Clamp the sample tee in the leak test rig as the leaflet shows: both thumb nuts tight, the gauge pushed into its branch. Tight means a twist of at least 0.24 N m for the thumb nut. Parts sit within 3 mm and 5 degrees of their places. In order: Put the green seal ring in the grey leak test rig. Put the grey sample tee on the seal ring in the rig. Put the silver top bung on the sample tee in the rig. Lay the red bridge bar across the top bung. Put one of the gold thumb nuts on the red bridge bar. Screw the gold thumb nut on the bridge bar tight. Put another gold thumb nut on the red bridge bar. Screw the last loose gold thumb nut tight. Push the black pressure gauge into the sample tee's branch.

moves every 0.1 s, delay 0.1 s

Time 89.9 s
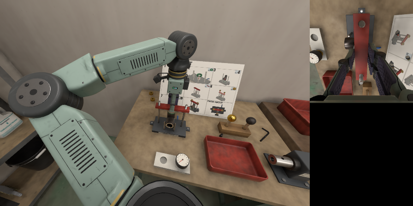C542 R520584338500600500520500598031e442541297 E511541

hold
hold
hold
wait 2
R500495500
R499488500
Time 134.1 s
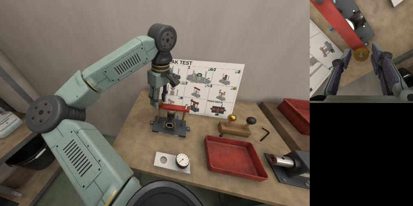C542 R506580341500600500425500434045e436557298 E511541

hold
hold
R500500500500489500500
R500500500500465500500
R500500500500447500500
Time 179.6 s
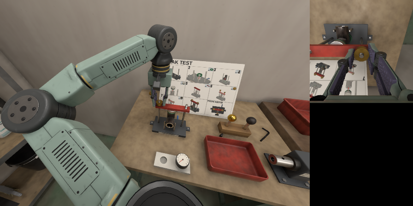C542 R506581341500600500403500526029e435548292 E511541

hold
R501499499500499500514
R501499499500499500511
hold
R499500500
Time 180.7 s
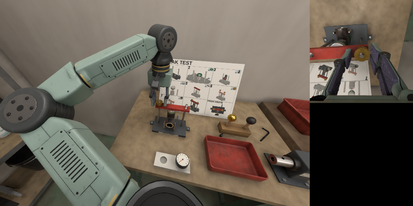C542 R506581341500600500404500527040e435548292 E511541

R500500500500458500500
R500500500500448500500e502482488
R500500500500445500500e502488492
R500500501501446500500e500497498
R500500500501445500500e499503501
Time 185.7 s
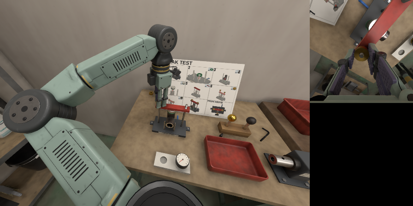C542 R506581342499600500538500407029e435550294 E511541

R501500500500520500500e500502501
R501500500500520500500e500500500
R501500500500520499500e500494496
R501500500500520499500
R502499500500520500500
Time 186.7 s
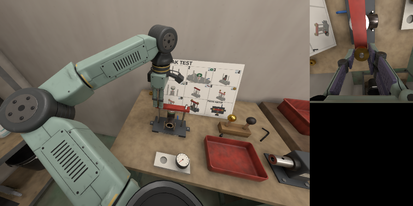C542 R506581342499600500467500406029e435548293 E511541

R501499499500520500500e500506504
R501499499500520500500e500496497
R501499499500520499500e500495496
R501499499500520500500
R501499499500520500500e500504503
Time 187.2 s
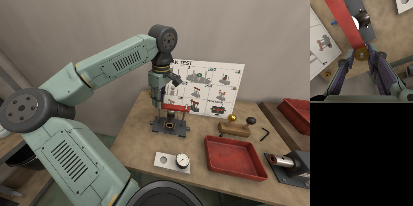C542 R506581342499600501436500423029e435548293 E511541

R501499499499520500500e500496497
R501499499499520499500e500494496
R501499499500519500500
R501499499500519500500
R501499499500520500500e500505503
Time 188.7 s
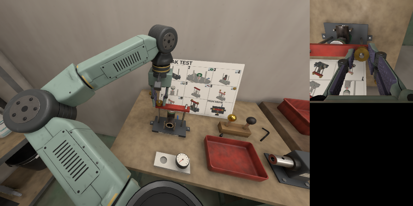C542 R506581341499600500402499521029e435550294 E511541

hold
R501499500500501500500
hold
R501499500500501500500
R501499500500504500500
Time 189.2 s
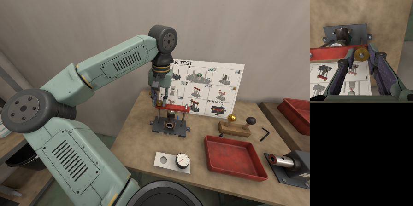C542 R506581341499600500404499527029e435549293 E511541

R500499500500508500500
R500499500500510500500
R501499500500511500500
R501499500500511500500
R501499500500511500500
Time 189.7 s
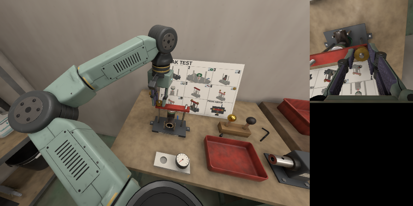C542 R506581341500600500409499542029e435551294 E511541

R501499500500511500500e500501501
R501499500500511500500e500493496
R501499500500510500500e500489493
R501499500500510500500
R501499500500511500500
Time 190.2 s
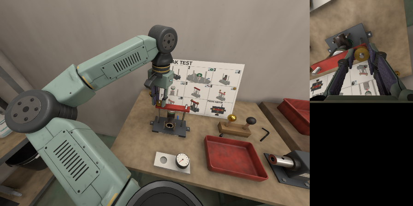C542 R506581341500600500419499559029e435550294 E511541

R501499500500511500500
R501499500500511500500e500502502
R501499500500510500500
R501499500500506500500
R501499500500502500500
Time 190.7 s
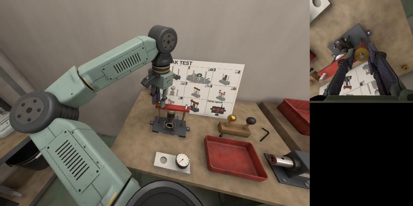C542 R506581341500600500431499573029e435552295 E511541

hold
hold
R501499500500500500514
hold
hold
hold
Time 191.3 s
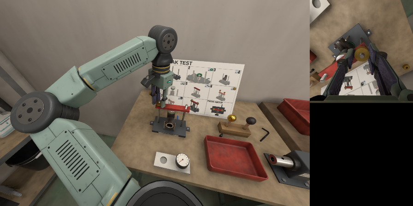C542 R506581341500600500432499573038e435552295 E511541

hold
hold
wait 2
R500498500500497500500
R500495500500493500500
R500492500500489500500
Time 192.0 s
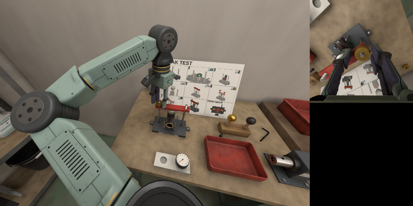C542 R506581341500600500431499572043e435552295 E511541

R500490500500486500500
R499489501500483500500
R499489502500481499500
R498491502500480499500e503486492
R498495503500480500500e502486491
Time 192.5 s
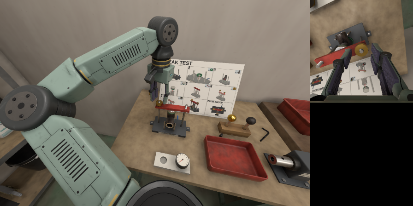C542 R506576342500600500414500551043e437546293 E511541

R498497503500480500500
R498497502500480500500
R497498502500480500500
R497498502500480500500
R497499503500480500500
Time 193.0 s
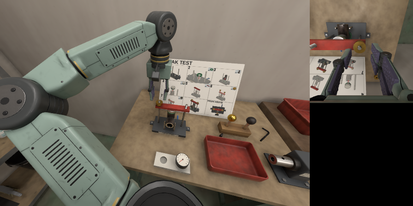C542 R505573343500600500401500513043e438539288 E511541

R497499503500480500500e500503502
R497499503500481500500
R497499504500481500500
R496499504500480500500e500497498
R497499503500480500500e498506504
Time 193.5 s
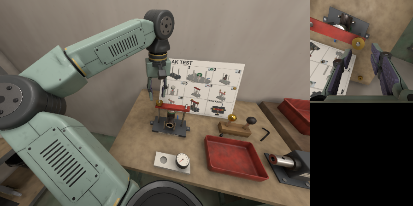C542 R503572345500600500402500480043e438538288 E511541

R497500503500481500500
R497500504500480500500
R496500504500480500500
R496500504500480500500e500501501
R496500505500480500500e498508505
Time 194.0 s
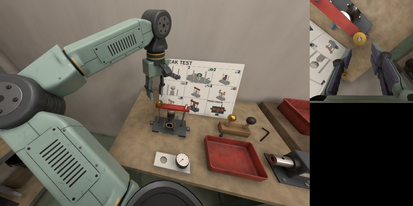C542 R501572347500600500416500446043e438538288 E511541

R496500506500480500500e500504503
R495501507500480500500
R495501507500480500500
R495501507500481500500e501497499
R495502507500481500500e499506505
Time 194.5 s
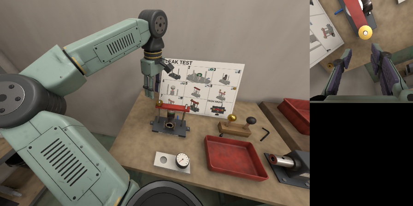C542 R499573350500600500442500419043e438538288 E511541

R495502507500480500500e499506505
R495502506500480500500
R495501506501481501500
R495501507501480500500
R495502507500480500500e501498500
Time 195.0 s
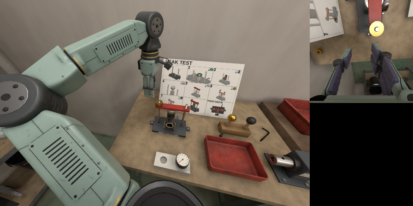C542 R496574353500600500474500403043e439538289 E511541

R495502507500481500500e499507506
R496501506500481500500e499506505
R496501506500480500500e501500501
R496501507500480500500
R496502507500480500500
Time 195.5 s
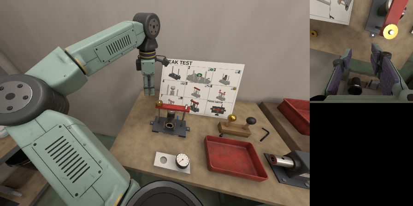C542 R494574357500600500511500401043e439539290 E511541

R495503507500481500500e500505504
R495502507500481500500e498509506
R496503507500480500500e500503504
R496503507500480501500
R496503507501481501500
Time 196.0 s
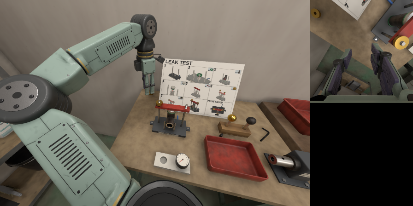C542 R491576361501600499546499411043e439540291 E511541

R497503507501481500500
R497503507500480500500e500507505
R496503507500480500500e499511508
R496504508500481500500
R497504508500481500500
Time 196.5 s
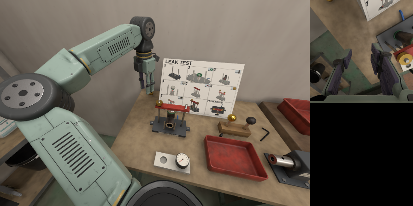C542 R489577364500600500575500434043e440541293 E511541

R498504507500480500500
R497504507500480500500
R496504507500480500500
R497504507501480500500e501503504
R497504508501480500500e499510507
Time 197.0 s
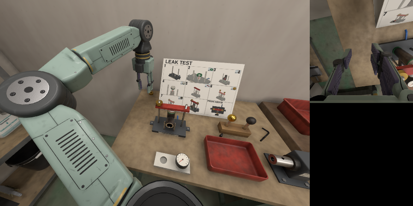C542 R488580368500600499594500465043e441539294 E511541

R497504508500481500500e501507506
R498504507500481500500e503500504
R498504507500480500500
R498504508500480500500
R498505507500481500500
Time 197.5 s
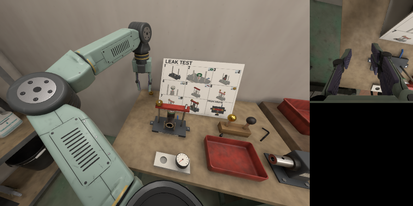C542 R486582372500600500600500501043e442541296 E511541

R498505508500481500500
R499505509500480500500e502505506
R499507509500480500500e501511509
R499507509500481500500e502508508
R500507509500480501500e504503506
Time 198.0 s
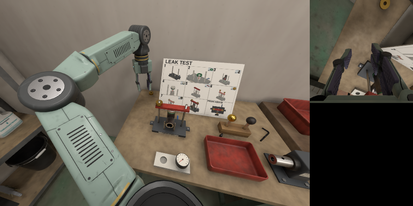C542 R485584377501600500593500537043e444543299 E511541

R501506509501481501500
R501506509501480500500
R500506509500480500500
R501506508500481500500
R501507509500480500500
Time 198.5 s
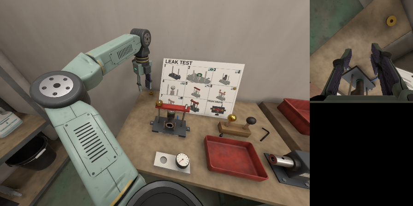C542 R486588382500600500573500568043e446543302 E511541

R500507509500480500500
R500507509500481500500
R501506509501481500500
R501506509501480500500
R501507510500480500500e503510509
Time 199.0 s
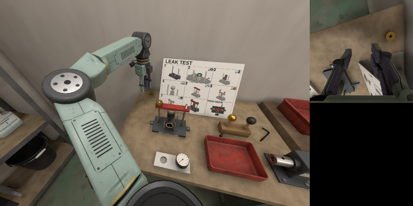C542 R486592386500600500544500590043e449543305 E511541

R502509511500482500500e503515512
R506517520500489500500e510517517
R511524528
R513526530
R513524526
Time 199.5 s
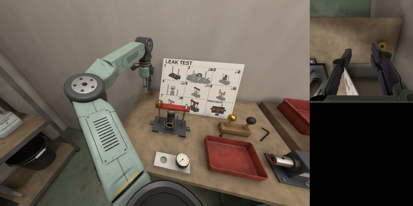C542 R488599396501600499520500598043e454550313 E511541

R510518521
R508513515
R504507508
R501502503
hold
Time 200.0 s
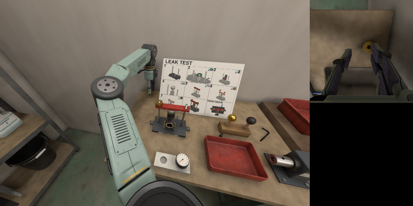C542 R493608405500600499521501598043e463556321 E511541

hold
hold
R500501502
R500503503
R501505504
R501505504
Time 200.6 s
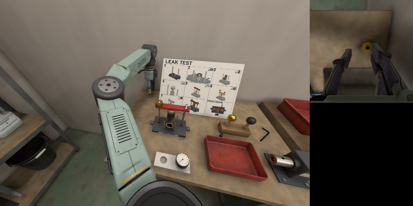C542 R493608406500600500521500598043e463557321 E511541

R501504504
R500504504
R500504505
R501505505
R501504504
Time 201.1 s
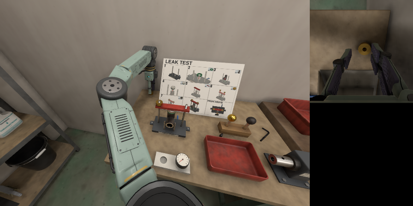C542 R493611408500600500521500598043e466558323 E511541

R500504503
R499505502
R500506501
R500505501
R500505500
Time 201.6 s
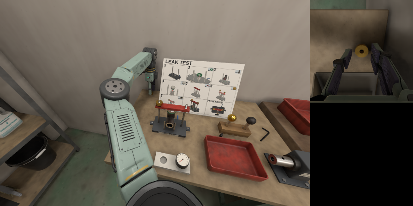C542 R494613410500600500521500598043e467560324 E511541

R500506500
R500507500
R501506500
R501505500
R500503500
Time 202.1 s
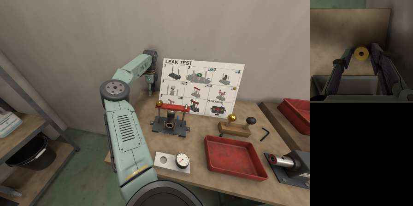C542 R494616410500600500521500598043e466561324 E511541

hold
hold
hold
R500500500500500500460
R500500500500500500460
R500500500500500500460
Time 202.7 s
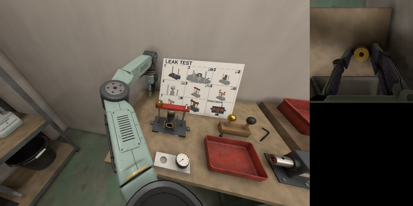C542 R494617410500600500521500598042e466562324 E511541

R500500500500500500463
hold
hold
hold
hold
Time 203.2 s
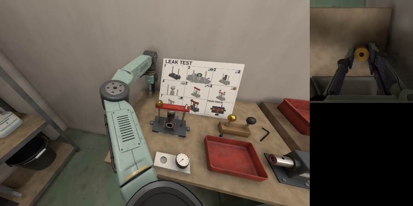C542 R494617410500600500521500598030e466562324 E511541

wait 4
R500494498
R499487495
R498478490
R498474485500499500500
R497473478
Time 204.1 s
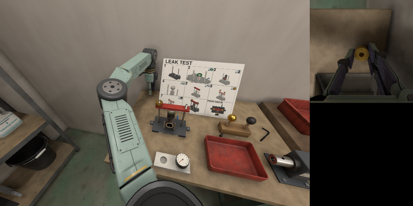C542 R493612408500600500521500598029e464559322 E511541

R497475473
R497476469
R497475468
R497476468
R497475468
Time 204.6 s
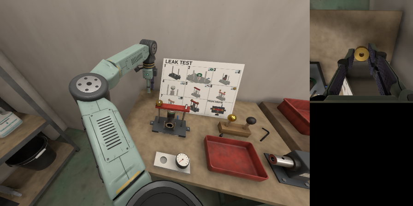C542 R492597392500600501520499598029e452547310 E511541

R498476468
R501477468
R507477469499502500500e487497485
R513478470499504500500e491502492
R520480473499505500500
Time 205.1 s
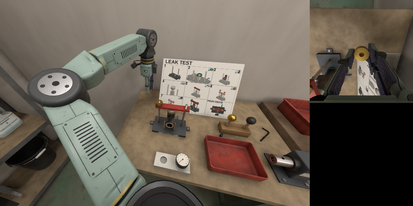C542 R492586377500600501521499598029e446542301 E511541

R525482476499506500500
R527483477499506500500
R528483477500506499500
R529483476500506499500
R529483475499506500500e506498505
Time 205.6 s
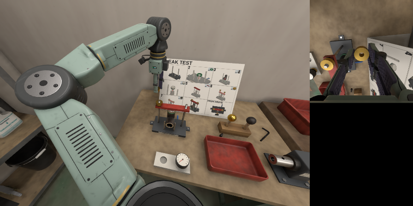C542 R505576363500600501531499595030e446538298 E511541

R528485476499506500500e506505511
R528487476499506500500e507502509
R528490475499506500500e508496505
R529494473500507500500
R528498473500507500500
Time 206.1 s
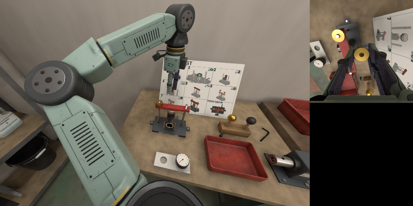C542 R520569350500600500541500591030e450537301 E511541

R527500472499507499500
R525503474499506499500e507502507
R520505478500505500500e506513515
R512510487500503500500e503515514
R506513495
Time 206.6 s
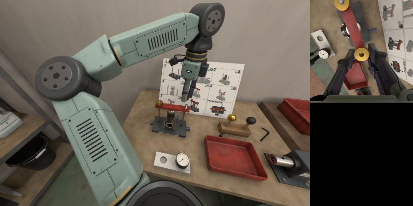C542 R533570337500600501552500586030e454537305 E511541

R501509499
hold
hold
hold
R500501500
R500502500
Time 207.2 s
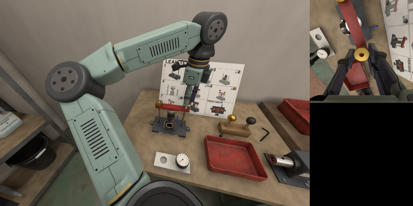C542 R535573335500600500552500585030e454539306 E511541

R500502500
R500502500499501500500
R500502500
R500502500
R500502500
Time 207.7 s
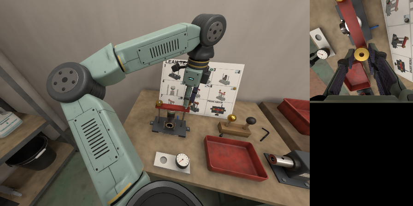C542 R535575335500600500553500585030e454540307 E511541

hold
R500502500
R500502500
R500502500
R500502500
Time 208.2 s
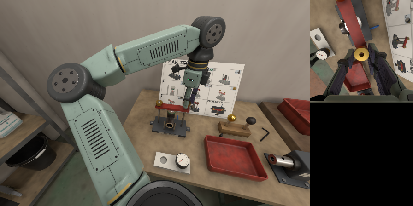C542 R535576335500600500553500585029e453540307 E511541

R500502500
R500502500
hold
R500502499
R500502499
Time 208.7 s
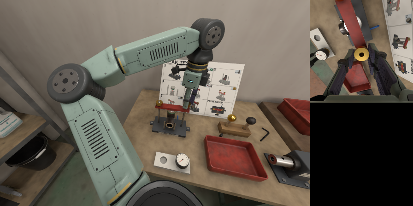C542 R535577335500600500553500585029e453541307 E511541

R500502500
R500502500
R500502500
R500502500
R500502500
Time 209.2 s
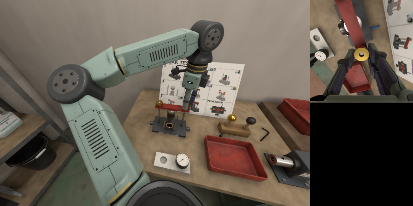C542 R535578335500600500553500585029e453541307 E511541

R500502500
R500502500
R500502500
R500502500
R500503500
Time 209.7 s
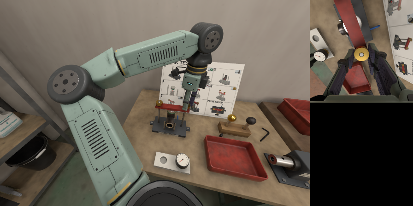C542 R535579335500600500553500585029e453542307 E511541

R500500500
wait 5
R500500500500504500500
R500500500500518500500
R500501500500533500500
R500501500500540499500
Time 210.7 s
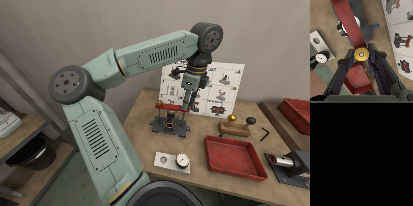C542 R535579335500600500562500578029e453543308 E511541

R500501500500541499500
R500501500500540500500
R500501500500540500500
R500501500500541500500
R500501500500541499500
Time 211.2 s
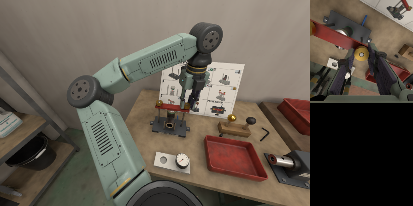C542 R535579335500600500599500516029e454553314 E511541

R500501500500541499500
R500501500500541500500
R500501500500541500500
R500501500500541500500
R500501500500540500500
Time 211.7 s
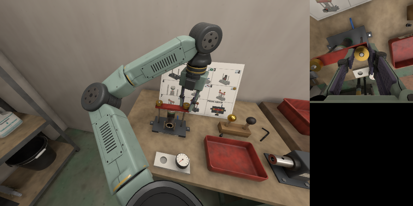C542 R535579335500600500583500444029e457561319 E511541

R500501500500541500500
R500501500500541500500
R500501500500541500500
R500501500500540500500
R500501500500541500500
